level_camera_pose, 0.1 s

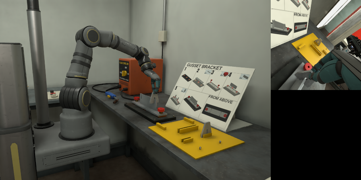R 104 212 974, 4 100 -1, 51 -3 -86, 1, tips 11 33 105, 15 46 106, 3 47 105. Base. Camera 336, 0 21 98, 100 -1 0
R526553493504600499551497414001t500500500i500500500m500500500 B500500500

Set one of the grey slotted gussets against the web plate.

R526553493504600499551497414000t502518493i502486494m500496498
